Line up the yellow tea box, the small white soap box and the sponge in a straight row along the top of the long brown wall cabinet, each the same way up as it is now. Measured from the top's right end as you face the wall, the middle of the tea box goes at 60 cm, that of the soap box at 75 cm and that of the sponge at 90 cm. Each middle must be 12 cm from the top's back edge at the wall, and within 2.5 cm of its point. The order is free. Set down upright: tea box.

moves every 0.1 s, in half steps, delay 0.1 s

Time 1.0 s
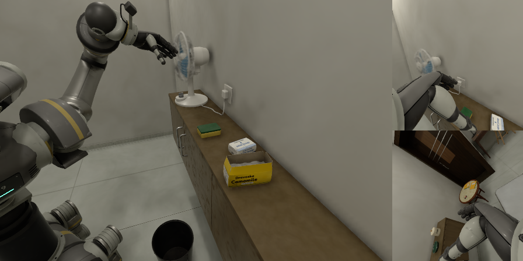C530 R396539213594502533529543415081t513490603i518589604m503590605r489590602l476588586e322604218 L479526410568573489472512405080t513510603i518411604m503411605r489410602l476412586e400535448

hold
L505506496489498496500e492496499
L514518489473492490500e488496497
L524530482453484488500e507506502
L534542475434478489500e533520510
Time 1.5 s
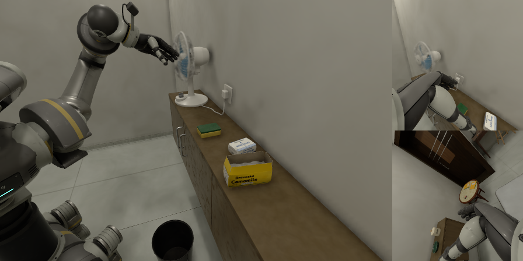C530 R395540213594502533529543415081t513490603i518589604m503590605r489590602l476588586e322604218 L481529408572567482476500403080t513510603i518411604m503411605r489410602l476412586e398534448

L540546470422472493500
L543548467416464501500
L545548463416456511500
L545548461419450519500
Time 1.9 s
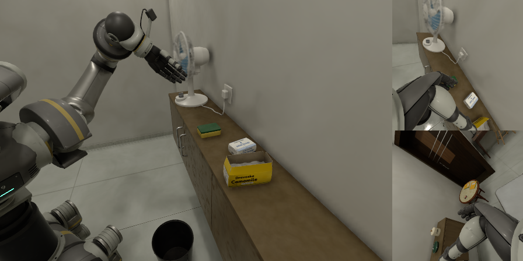C530 R395539213594502533529543415081t513490603i518589604m503590605r489590602l476588586e322604218 L490538401580550466498446416080t513510603i518411604m503411605r489410602l476412586e408538449

L545544461427442523500
L547544459433436528500
L549544455438430527500
L552546453444426522500
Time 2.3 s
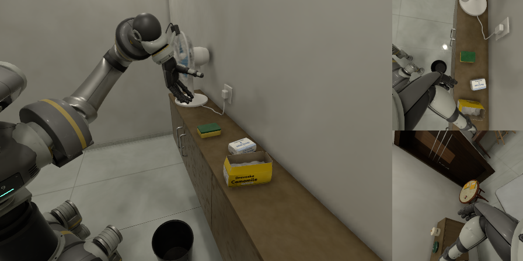C530 R396539213594502533529543415081t513490603i518589604m503590605r489590602l476588586e322604218 L500548392584549477539416463080t513510603i518411604m503411605r489410602l476412586e422535446

L551546451448422517500
L551546451450418513500
L552548453448420507500e543486470
L552550453444422502500
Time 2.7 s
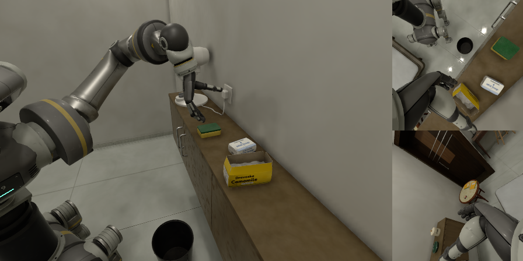C530 R396539213594502533529543415081t513490603i518589604m503590605r489590602l476588586e322604218 L511558383582556507553419525080t513510603i518411604m503411605r489410602l476412586e433528437

L552552456438426504500
L551550459435430507500
L551554461432434513500
L551558464430438523500
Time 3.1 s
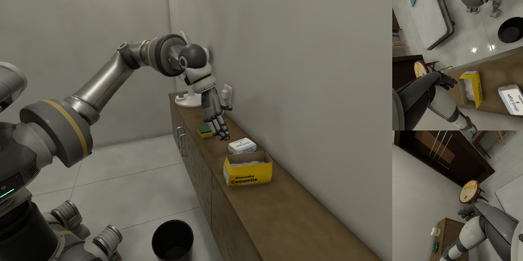C530 R396539213594502533529543415081t513490603i518589604m503590605r489590602l476588586e322604218 L522570374571567521527447580080t513510603i518411604m503411605r489410602l476412586e441529434

L548558467434444529500
L544554472445452534500
L536546478457464533500
L528534484470474527500
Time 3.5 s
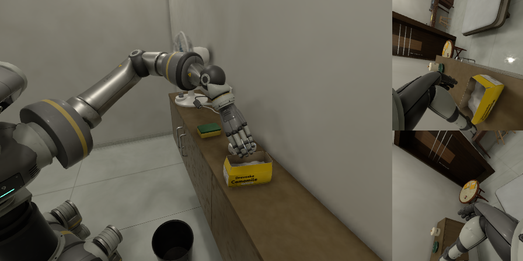C530 R396539213594502533529543415081t513490603i518589604m503590605r489590602l476588586e322604218 L531583367545589510497490599080t513510603i518411604m503410605r489410602l476412586e450535432

L516520491485484516500
L506506495494494505500
hold
hold
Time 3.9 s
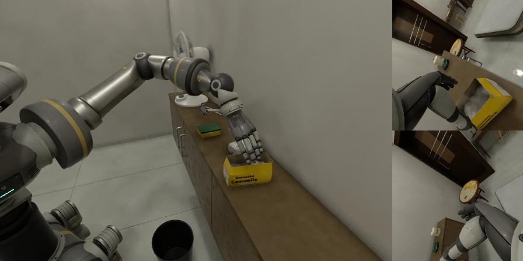C530 R396539213594502533529543415081t513490603i518589604m503590605r489590602l476588586e322604218 L533587365535594504487500599080t513510603i518411604m503410605r489410602l476412586e454537429

L500504500
L503518500
L508536501
L517550502501502502500
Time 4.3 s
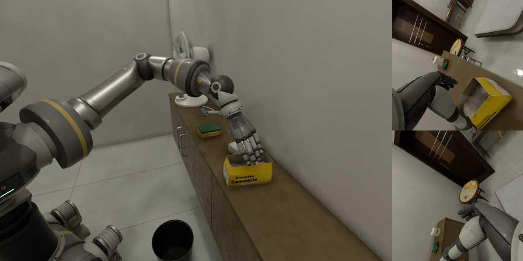C530 R395539213594502533529543415081t513490603i518589604m503590605r489590602l476588586e322604218 L534589365535593504488500599080t513510603i518411604m503410605r489410602l476412586e454538430

L520552503t500499501i500502501m500502500r500502500l500501501
L514542502500500500500t500499500i500501500m500501500r500505500l500503502
L510528503t500494502i500503501m500502500r500504500
L506514501t500497501r500501500l500499500
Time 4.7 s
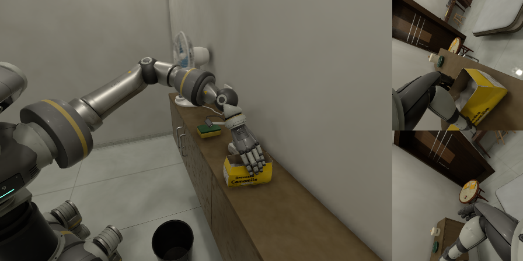C530 R396540213594502533529543415081t513490603i518589604m503590605r489590602l476588586e322604218 L537599365535594504488500599080t513509604i518413605m503412605r490413602l476414587e458541428

Li500502501m500503500r500501500l500501500
hold
Lt500499500l500502501
Lt500495500i500499500m500504500r500504500l500502501
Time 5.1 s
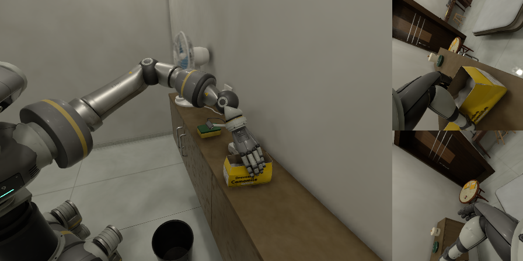C530 R396539213594502533529543415081t513490603i518589604m503590605r489590602l476588586e322604218 L538600365535594504488500599079t513506605i518414605m503414605r490415602l477417589e458542427

Lt500492500m500507500r500508500l500504502
Lt500490500m500510500r500510500l500506503
Lt500490500m500511500r500511500l500509502
Lt500498500m500507500r500501500l500502501
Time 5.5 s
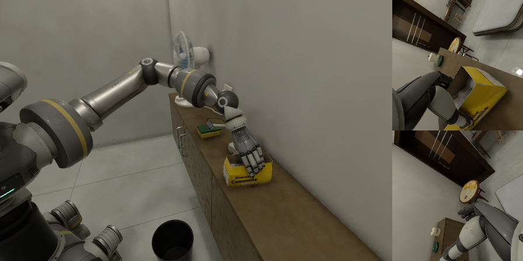C530 R396540213594502533529543415081t513490603i518589604m503590605r489590602l476588586e322604218 L538600365535594504488500599066t513497605i518414605m503423605r490423602l477423591e458542427

Lt500497500i500502500m500498500r500498500l499496499
Lt500489500i500506501m500499500
Lt500482500i500508502m500501500
Lt500482499r500501500
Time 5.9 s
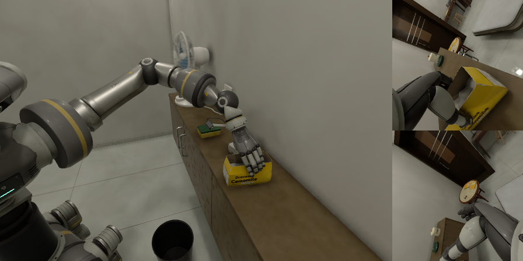C530 R396539213594502533529543415081t513490603i518589604m503590605r489590602l476588586e322604218 L538600365535594504488500599062t513496605i518418606m503424605r490423602l476421590e458542427

Lt501481499i500506501m500504500r500503500l500502501
L500492500
L500482500
L500468500r500502500
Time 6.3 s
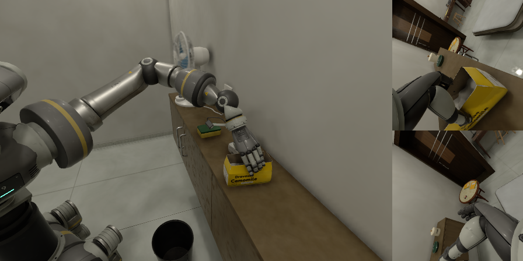C530 R396540213594502533529543415081t513490603i518589604m503590605r489590602l476588586e322604218 L538599366535594505488500599059t512494605i518419607m503425605r490425602l476423591e458542427

L499460498
L499472498
L500490500
hold
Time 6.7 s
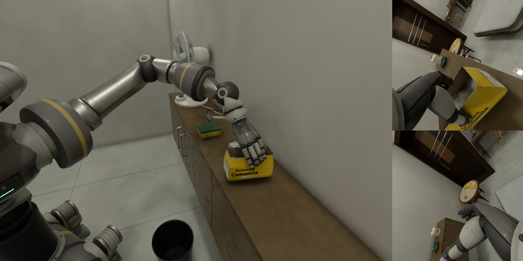C530 R396539213594502533529543415081t513490603i518589604m503590605r489590602l476588586e322604218 L538593365535594504488500599059t513494605i518419607m503425605r490425602l476423591e457539427

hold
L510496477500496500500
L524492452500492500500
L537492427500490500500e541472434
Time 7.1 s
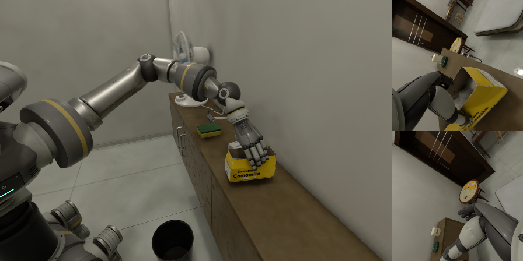C530 R395539213594502533529543415081t513490603i518589604m503590605r489590602l476588586e322604218 L539593362535594505486500599059t513494605i518419607m503425605r490425602l476423591e458538426

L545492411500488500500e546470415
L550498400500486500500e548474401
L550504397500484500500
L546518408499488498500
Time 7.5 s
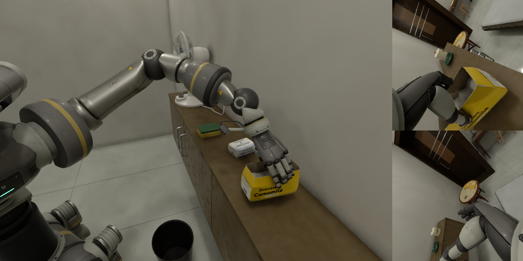C530 R396539213594502533529543415081t513490603i518589604m503590605r489590602l476588586e322604218 L549592343533594508477499597058t513494605i518420607m503425605r490425602l476423591e468532408

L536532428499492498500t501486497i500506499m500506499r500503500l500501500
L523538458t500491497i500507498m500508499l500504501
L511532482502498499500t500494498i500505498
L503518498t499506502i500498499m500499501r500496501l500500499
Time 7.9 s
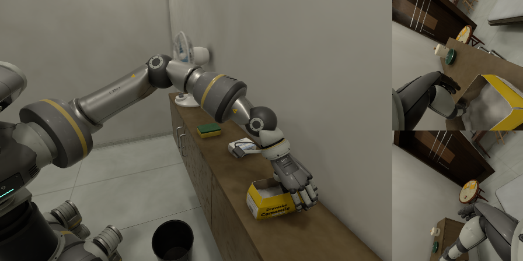C530 R396540212594502533529544415081t513490603i518589604m503590605r489590602l476588586e322604218 L556598330533594510472500596029t514473602i517432607m503433605r490428602l477426592e475534391

L502506499t499525504i500486500m500485502r500488501l500491497
L500504500t499534502i500483499m500478501r500484500l500488495
Lt500530498i500486498m500481499r500489499l500490496
Li500491498r500492499l500494497
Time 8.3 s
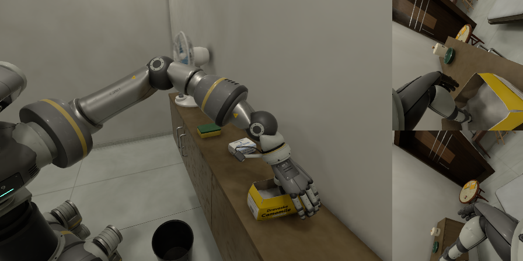C530 R396540213594502533529543415081t513490603i518589604m503590605r489590602l476588586e322604218 L556600329534594511472499596068t513499606i517418606m503417606r490415603l477417588e476535390

Lt500507498
hold
L498496501t501501500
L494484499t500501500
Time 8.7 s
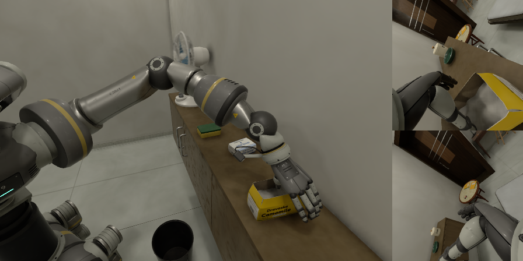C530 R396540213594502533529543415081t513490603i518589604m503590605r489590602l476588586e322604218 L556600329534594511472499596080t513510603i518411604m503411605r489410602l476413586e476535390

L488466497
L482450496
L475448506499504498500
L468456524499508498500
